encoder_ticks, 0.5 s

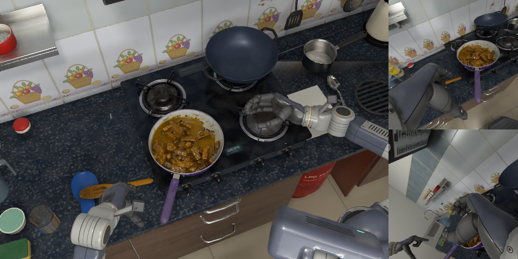R joints 77 102 -96 105 -154 -31 -21, 484 -133 413, -7 100 -3, 100 7 5, 52, tips 15 13 124, 21 80 126, 4 80 125, -12 80 122, -27 83 109. L joints 74 74 -41 115 93 -99 36, 393 256 332, -5 -37 -93, -99 11 1, 64, tips 15 7 124, 15 -99 126, 7 -44 74, -10 -40 66, -21 -39 59. Torso joints 603. Base. Camera -46 237 1351, 50 -18 -85, -37 -93 -2
2920,3214,956,3244,297,1694,1808,52,15,13,124,21,80,126,4,80,125,-12,80,122,-27,83,109,2886,2895,1586,3352,3105,919,2461,64,15,7,124,15,-99,126,7,-44,74,-10,-40,66,-21,-39,59,603,0,0,2048

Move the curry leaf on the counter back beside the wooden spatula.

done
